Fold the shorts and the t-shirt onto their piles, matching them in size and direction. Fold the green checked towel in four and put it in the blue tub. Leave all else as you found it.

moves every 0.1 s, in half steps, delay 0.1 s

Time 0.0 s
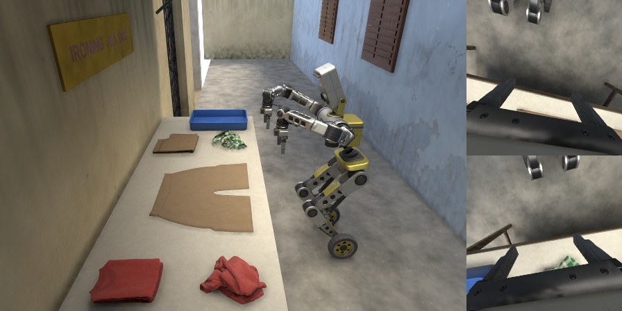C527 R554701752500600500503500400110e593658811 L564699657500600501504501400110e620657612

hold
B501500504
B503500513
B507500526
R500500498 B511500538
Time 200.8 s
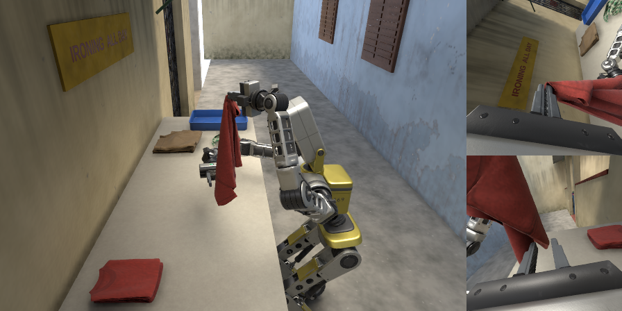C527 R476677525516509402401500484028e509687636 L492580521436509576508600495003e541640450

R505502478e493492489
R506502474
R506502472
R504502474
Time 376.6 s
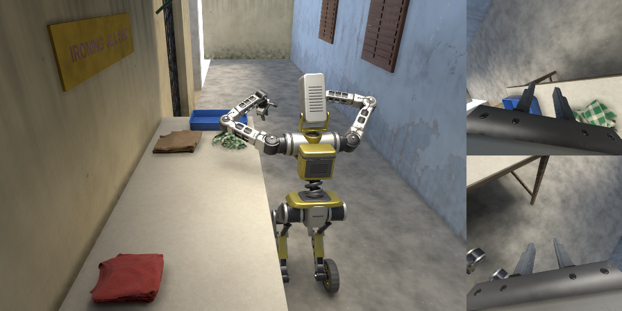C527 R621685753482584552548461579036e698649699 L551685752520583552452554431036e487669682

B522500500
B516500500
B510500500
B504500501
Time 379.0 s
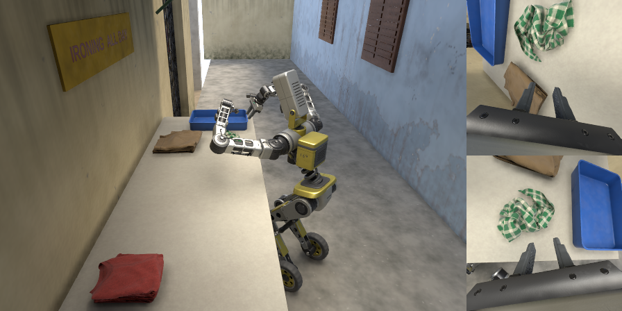C527 R520685755450584523476461589036e614648774 L474685703476583550516555418036e478670612

L500500502 B504500520
R500500502 B502500510
R502500501 L500500502
hold
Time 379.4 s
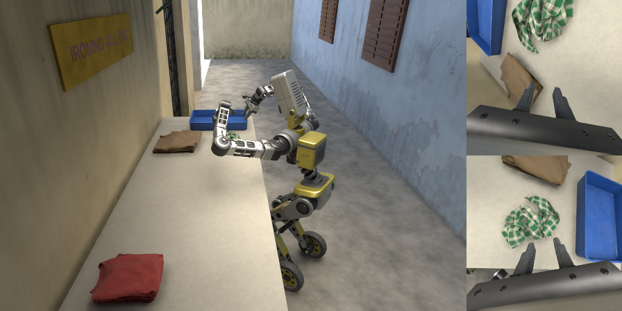C527 R515685752449584520472461588036e605649777 L471685698474583549521555419036e480669605

hold
hold
R500502502496504501500 L499502506500496498500
R501504506490508502500 L497504513501492496500
R500506510483512504500 L495506520500488492500
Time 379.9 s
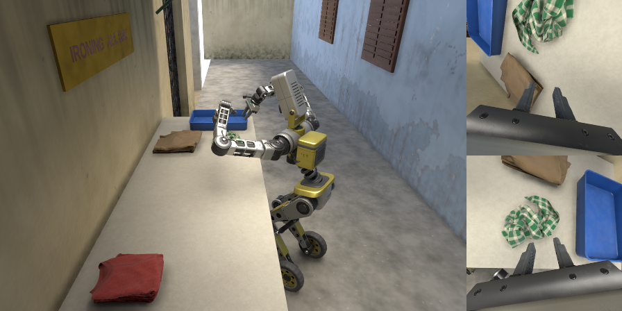C527 R515685752449584520473462589036e605649777 L471685698474583549522554419036e480669606

R499506513479516505500 L492508525500484490500
R499508515475518506500 L491510531501482487500
R501512512472520505500 L491510533501480487500
R501512514472522505500 L491512533501480487500
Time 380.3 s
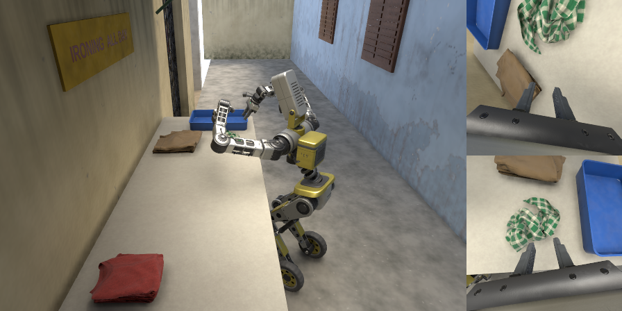C527 R515687755448584513485476596036e608652779 L469687704475585546535552422036e479668612

R501512514473522507500 L491514533501480485500
R501514512471520507500 L491514533501478485500
R499516513471520507500 L493514532501478487500
R499516515473522507500 L493514531501480487500
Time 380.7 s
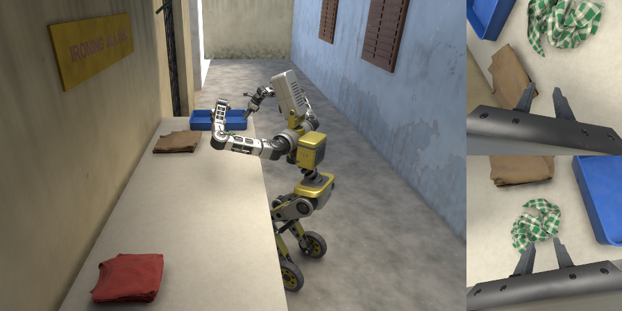C527 R515690758445583502503500600036e613659783 L467690712477588542555547431036e478668623

R501516512473522507500 L493516531503480485500
R500516510473520507500 L495516530503480485500
R499516513472520505497 L495516530501480487500
R499518513472520505500 L497518530501480487500
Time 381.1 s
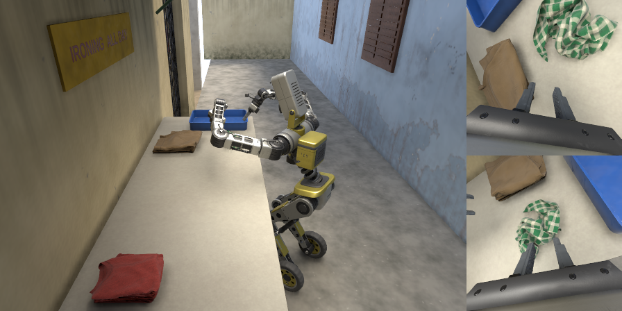C527 R515694761440580494519522596036e616664785 L466694719481590540570541441036e478668630

R500520510471522507500 L497518530501478487500
R500520510471522507500e524516505 L497518530501478487500
R499520513473520507500 L497518530501480485500
R499520513473520507500 L496520528501480485500
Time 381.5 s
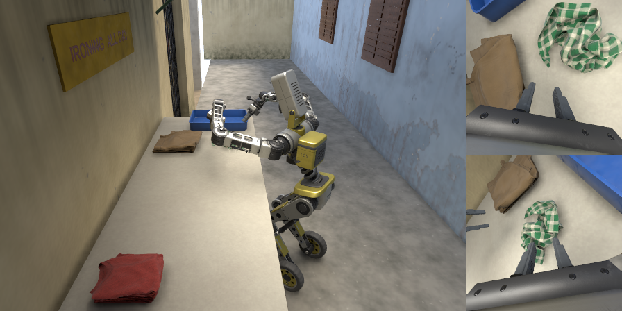C527 R515698764435575487532543584033e621668786 L465698726484591537582533454036e478669637

R499524513472522505500 L496520528501480487500
R499526513473522507500 L498522527501480487500
R498526511473520507500 L498524527501478485500
R500528510471520507500 L498524527501478485500
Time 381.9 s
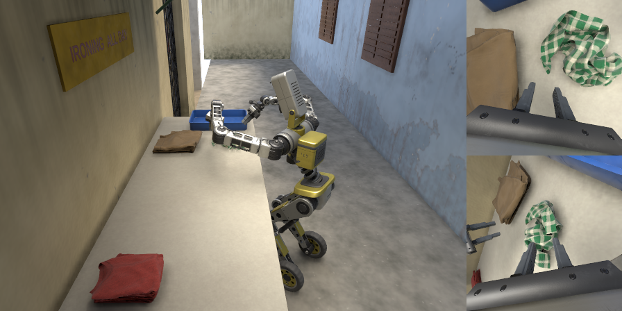C527 R515703766429568483542561567033e625673787 L464703732488593535592524468036e479671644

R500530508471520507500 L498526525501480487500
R499530506473522507500 L498528525501480487500
R497530505472522505500 L498530525501480487506
R497532503472520505500 L500534525501480487500
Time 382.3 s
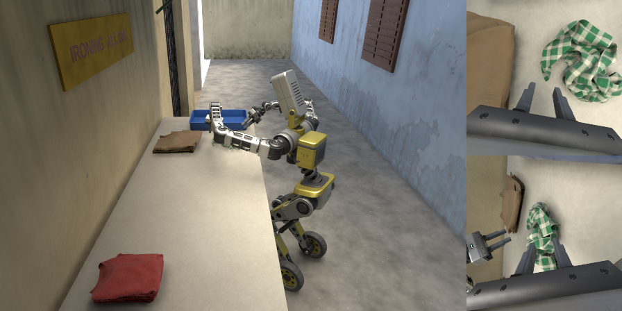C527 R515710768423560480548576544033e629678787 L464709737493594534598514483036e481674650

R494536501473520507500 L499540523501480485500
R492536500475520506500 L499540521501480487500
R490534500477518506500 L498538519502482489500
R492528500483512504500 L499532515502488491500
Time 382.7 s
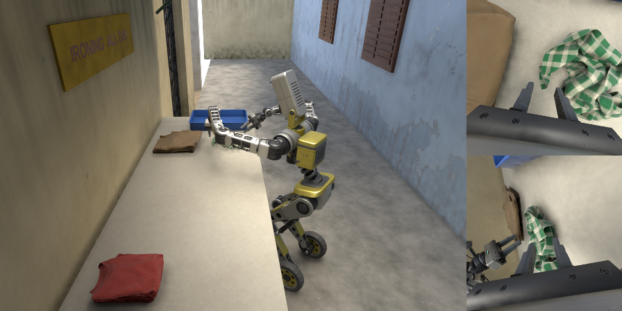C527 R513718768417553481549585520033e630681787 L464717742497594534600504498042e482678655

R494520499488508503500 L500524508501492494500
R496508501494506501500 L501510504
R500502500 L500502502500498500500
hold
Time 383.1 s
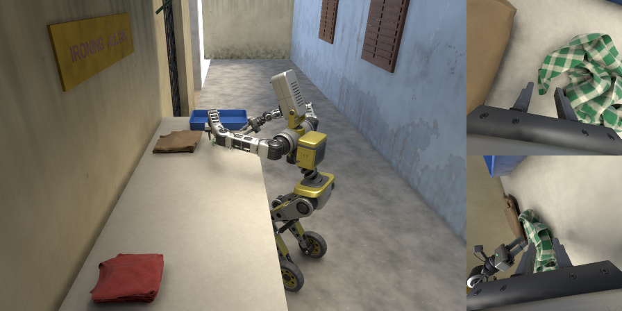C527 R512721768415550482549587510033e629683787 L464721744499594534600500504042e482680656

hold
R498502500 L500504500
R494502499 L500510500
R489502498 L498516500
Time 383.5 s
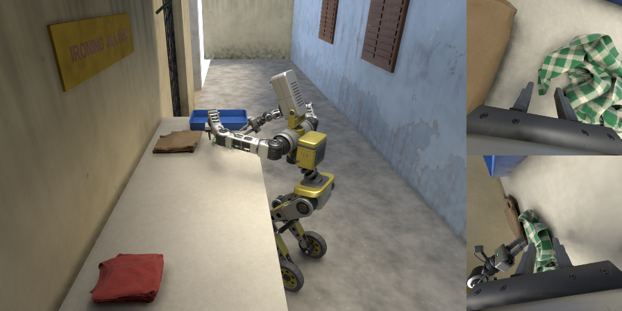C527 R512721768415550482549587510033e629683787 L464722744499594534600500504042e482680656

R487502497e486490501 L498518500
R483502496 L499522502
R478502495 L500524500
R476502493 L500522500
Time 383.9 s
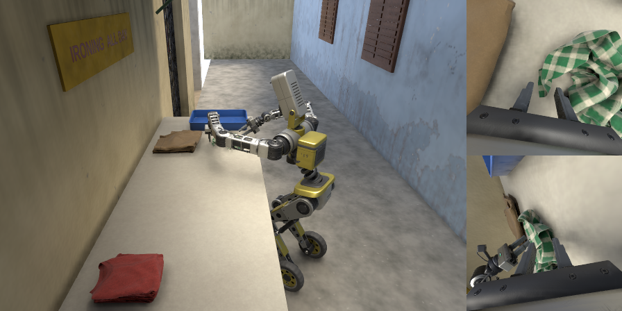C527 R508722768415550482549587511033e624681788 L463726744499594534600500504042e482683656

R476500495 L500520500
R478500495 L500518500
R482500494 L500514500
R485498497 L500508500
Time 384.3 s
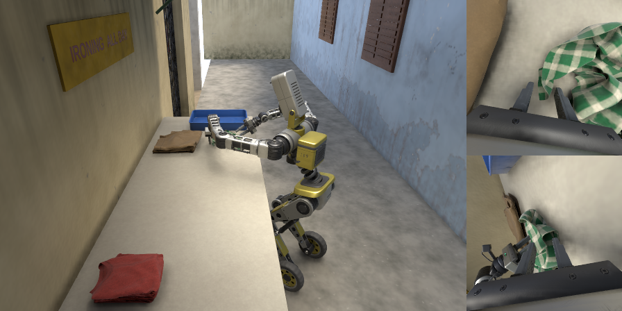C527 R503722766415550482549587511033e619681788 L463731744499594534600500504042e482685656

R489498498 L500506500
hold
hold
hold
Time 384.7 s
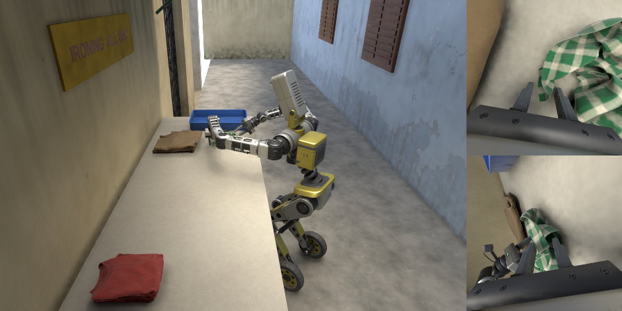C527 R501722766415550482549587511033e618681788 L463732744499594534600500504042e482685656

R500502500500500500496 L500502500500500500494
hold
hold
hold
R500500500500500500496 L500502500500500500494
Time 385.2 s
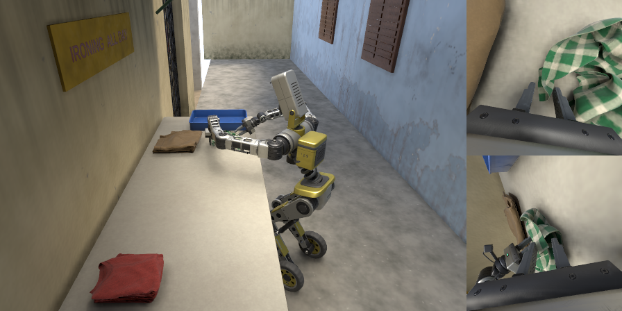C527 R501722766415550482549587511029e618681788 L463732744499594534600500504036e482685656

hold
hold
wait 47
R498500500500500500495 L500502500500500500494
hold
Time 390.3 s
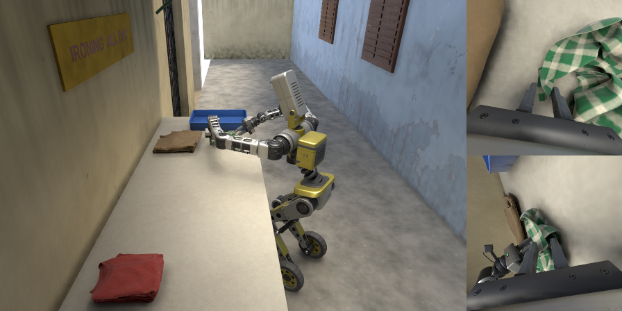C527 R501722766415550482549587511025e618681788 L463732744499594534600500504027e482685656

R500500500
hold
R500500500500500500495 L498502500500500500492
hold
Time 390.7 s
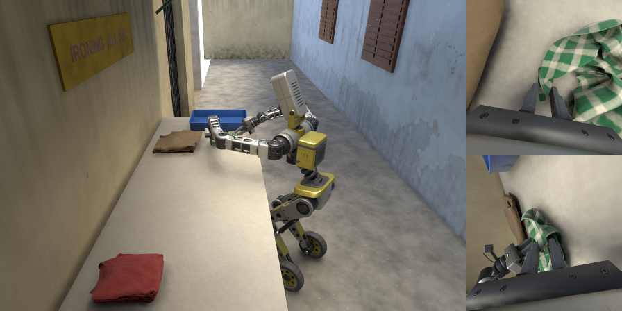C527 R501722766415550482549587511015e618681788 L463732744499594534600500504016e482685656

hold
L500502500
R500500500500500500496 L500502500500500500495
hold
hold
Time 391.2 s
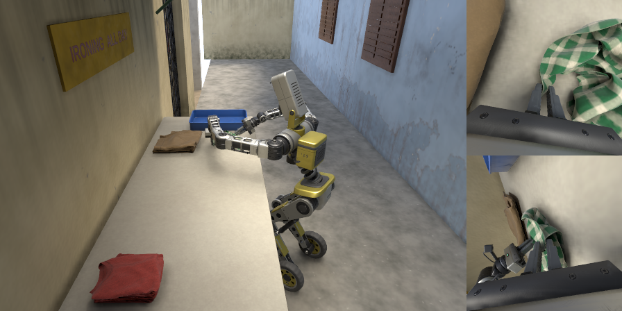C527 R501722766415550482549587511011e618681788 L463732744499594535600500504012e482685656

hold
R500500502500500500494 L500502500500500500494
R500500502500500500494 L500502500500500500494
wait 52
R498492500505498497500 L500492500
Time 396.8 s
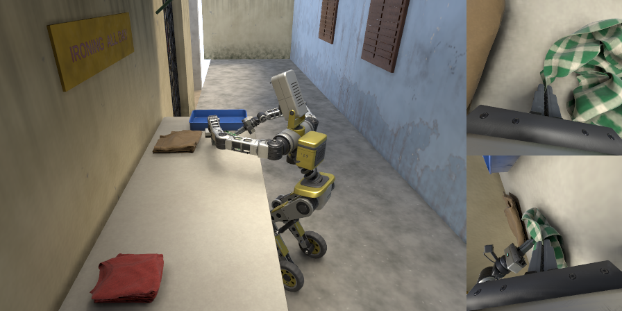C527 R501722766415550482549587511003e618681788 L463732744499594535600500504004e482685656

R496484501511498493500 L500482500500502502500
R494474501516496490500 L500468500500506502495
R494466501521494487500 L501460498501506504500
R494460501527492485500 L503454497503506503500
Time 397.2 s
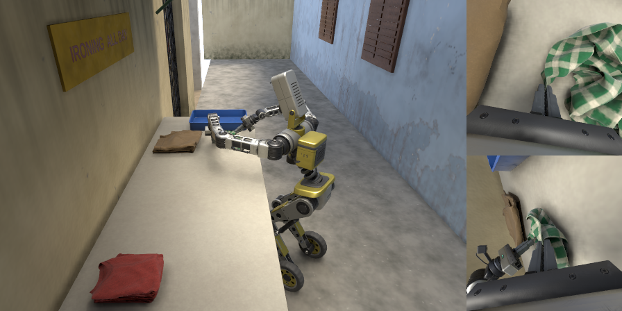C527 R500716766420558486554581522003e615676787 L464725744498594535600502501003e482682655

R494458501529492485500 L503452495503508503500
R495458503531492484500 L503450495503508503500
R497460503531490484500 L505452495503508503500
R500464502528486489500e483462488 L505456495503510505500
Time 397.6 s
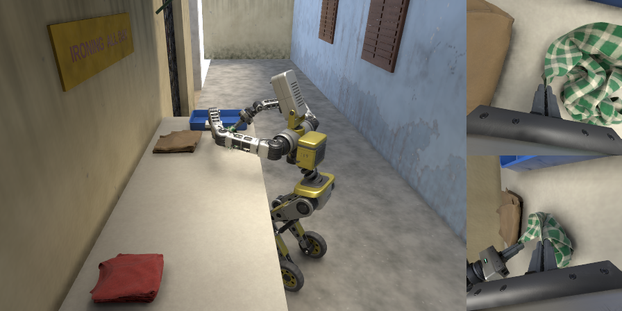C527 R499707767428569495561566544003e609668785 L464715743498593537600504495003e481678654

R501466504527482493500 L504460493503512505500
R503466503529480493500 L506460490505512505500
R501466504529480493500 L505462488505512505500
R503468503527480493500 L507462488504512507500e498478482
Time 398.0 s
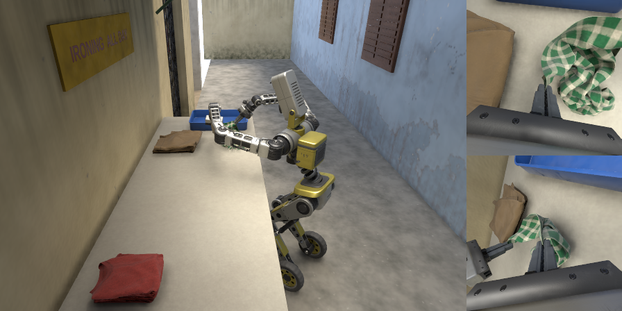C527 R500700768432574501556551565003e607662783 L466706741497591541599509486003e480674650

R503470505527480493500 L507462488504512507500
R505470505529480493500 L507464486505512505500
R505468503529480493500 L507464486505512505500
R505468503527480493500 L507464486503512505500
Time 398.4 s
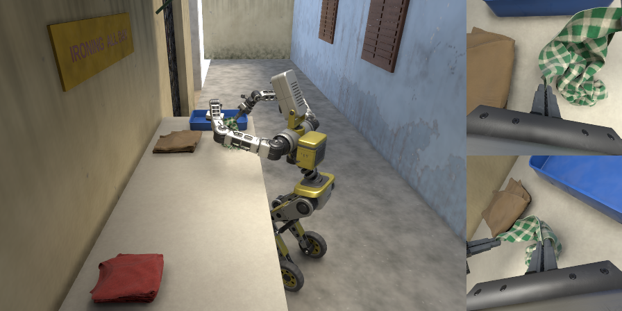C527 R501693769436576507547532582003e606657781 L467698738497589544596515478003e480671646

R504468501528480495500 L509462486504512507500
R504468501528480495500 L506462484506512507500
R506466501528478495500 L506462484506512507500
R506466501524476498500 L507462486504510507500
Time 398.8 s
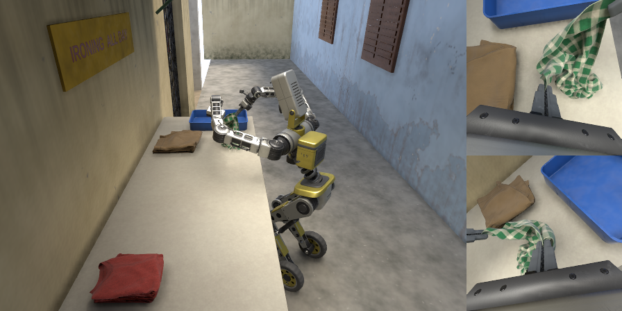C527 R502685769437577513533511594003e606654780 L469689735496588548593521470003e479668642

R508466500523474501500 L507462486504510509500
R509466502523474501500 L506462484506510509500
R510466500523474501500 L508460482506510509500
R510464500523472501500 L508460482506510509500
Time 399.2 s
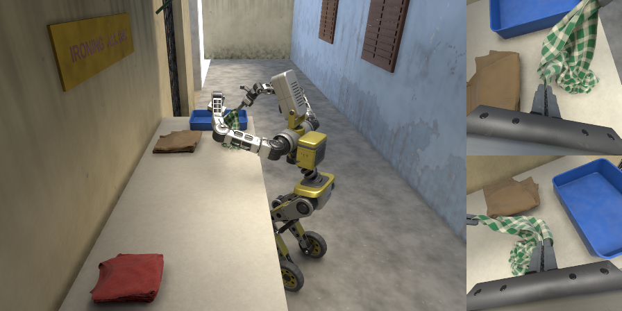C527 R504678769434574513514494599003e608653780 L470680731494585552589528464003e479665638

R512464499523472501500 L508460484506510509500
R512464499523474501500 L506460482506510509500
R512464499523474503500e516492498 L506460482506510509500
R513464501523472503500e516492498 L505460480506510509500
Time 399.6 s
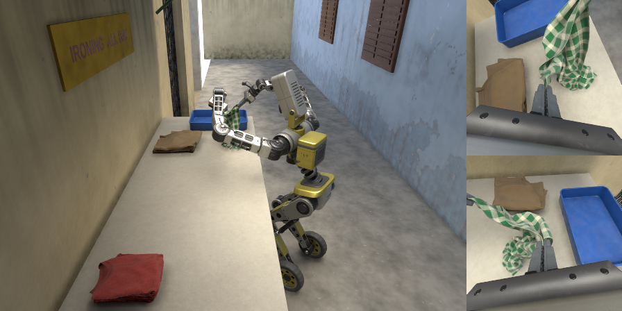C527 R507670769431571512493477597003e612652779 L472672727492582557584536459003e480663634

R512464499523472501500 L505460480506510509500
R512464499522474499500 L506460482505510511500
R512462499522474499500 L504460481505508511500
R514462499522472499500 L504460481505506513500
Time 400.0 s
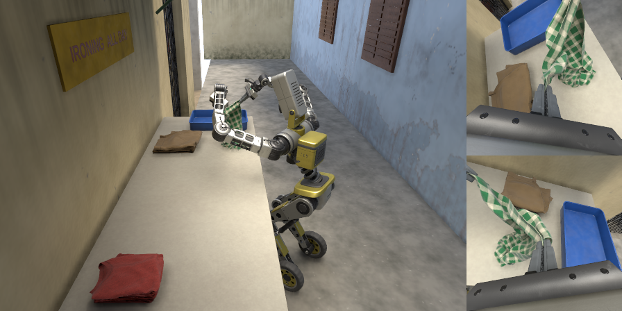C527 R509662769429569510473460588003e614650779 L473663723490579561578545455003e480660630

R514462497522472499500 L503460479505506513500
R514462497522474499500 L503458479505506513500
R516462496522474497500 L503460479505506513500
R515460494522472497500 L503460479505506513500
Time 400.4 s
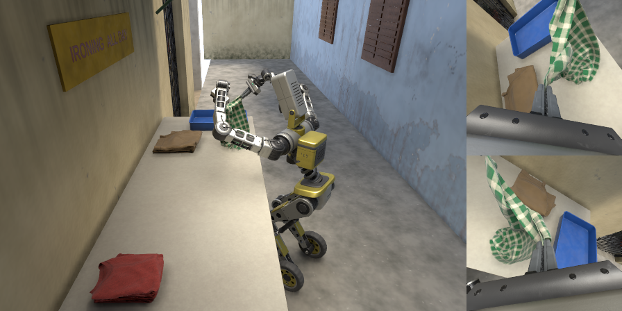C527 R513653768428569506456447572003e614649778 L474653718485575565570554454003e481658626

R515460494522472499500 L503460479505506513500
R516464496520474499500 L501462479505506513500
R514470497518478498500 L502466481505506511500
R509476496514484499500 L501474487504504507500
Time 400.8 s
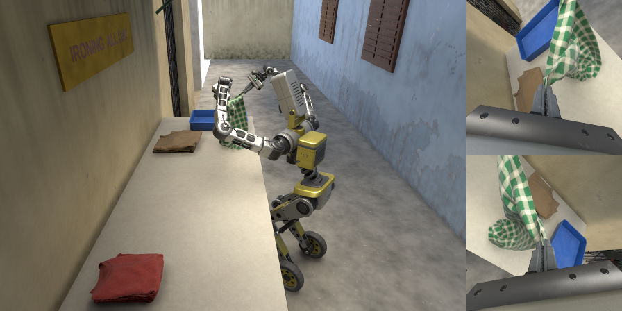C527 R516645767428569503443438553003e614647777 L474645713481571568563562453003e482656623

R505482497510488500500 L500482490501502506500
R504490499 L501490496501502504500
R502498500502498500500
L500500500
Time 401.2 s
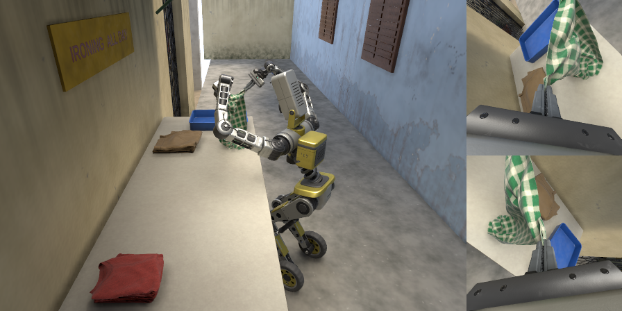C527 R517643766428569502440436547003e614647777 L475643712480569569560564453003e482655623

hold
hold
hold
hold
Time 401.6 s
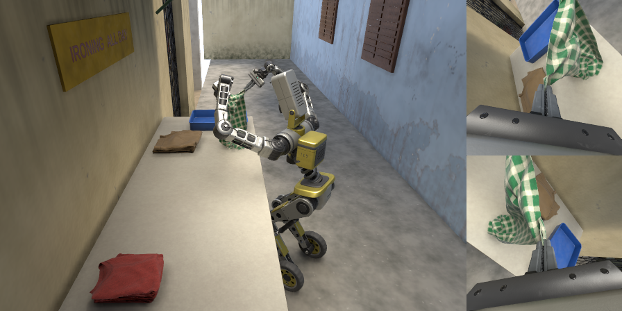C527 R517643766428569502439436547003e614647777 L474643712480569569561564453003e482655623

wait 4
R500498500 L500498500
R500492500e503488497 L500492500e503488495
R500482500e503478497 L500484500e503478495
R500472500e502472500 L500474500e500472498
R500468500e500466500 L500466500e500466500
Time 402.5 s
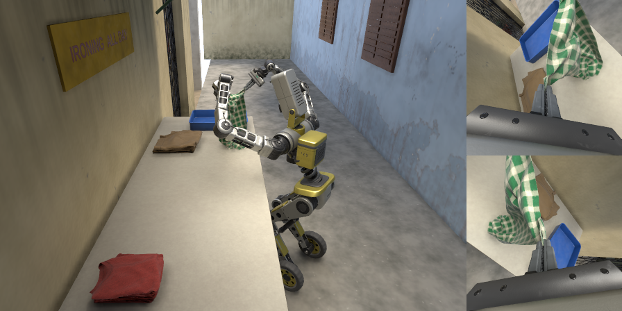C527 R517640766428569502440436547003e614643776 L474640712480569569560564453003e483651622

R500460500e498460499 L500458500e500460502
R500450500e495456497 L502450500e503454505
R500450500e497456497 L500450500e503456503
R500458502e500460500 L500458500e500460502
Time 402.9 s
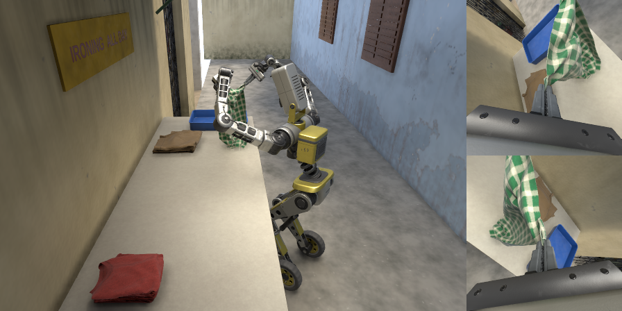C527 R517630766428569502439436547003e614633776 L475630712480569569561564453003e483641623

R500462500e500460502 L500462500e500462500
R500460500e500460500 L500462500e500460500
R500462500e500462500 L500462500e500462500
R500464500e500462502 L500464500e500462498
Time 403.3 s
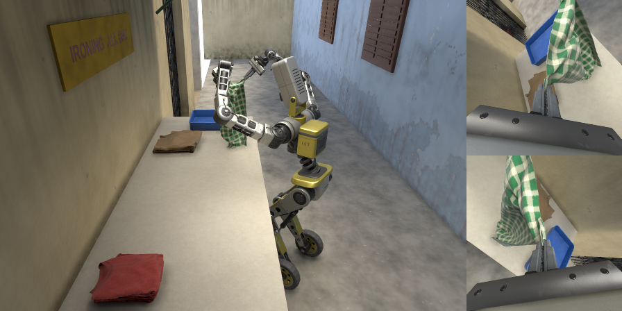C527 R517621766428569502440436547003e614624776 L474621712480569569561564453003e483632623

R500462500e500460502 L500462500e500460498
R500458500e500458500 L500458500e500458500
R500460500e500460500 L500460500e500460500
R500460500e500460500 L500460500e500460500
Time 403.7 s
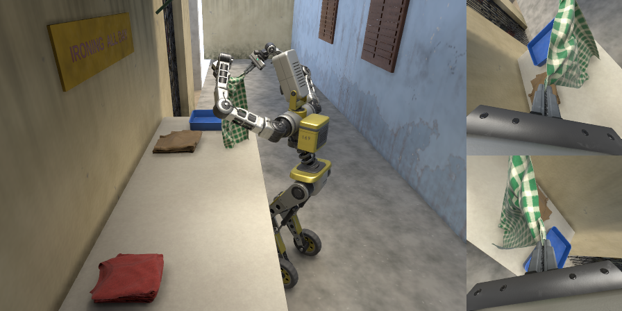C527 R517612766428569502439436547003e614616776 L474612712480569569561564453003e483623623

R500462500e500460500 L500462500e500460500
R500460500e500460500 L500460500e500460500
R500458500e500460500 L500458500e500460500
R500458500e500460500 L500458500e500460500
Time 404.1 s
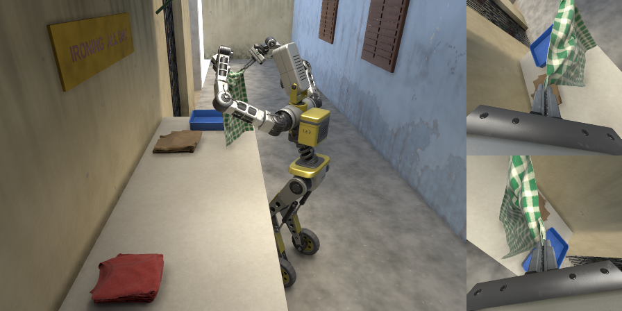C527 R517603766428569502440436547003e614607776 L474603712480569569561564453003e483614623

R500460500e500460500 L500460500e500460500
R500462500e502460501 L500462500e500462500
R500460500e500460500 L500460500e500460500
R500460500e500460500 L500460500e500460500
